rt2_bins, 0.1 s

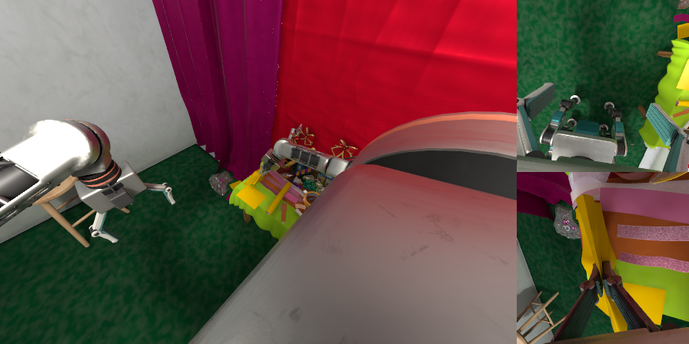R 633 -558 77, 42 8 -90, -89 -16 -43, 1. L 571 -6 367, 0 0 -100, 0 -100 0, 144. Head -46 47. Camera 181 -57 812, 47 -49 -73, -72 -69 0

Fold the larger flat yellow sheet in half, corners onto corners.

0 130 128 129 130 114 127 251 128 128 128 128 128 128 0 128 128
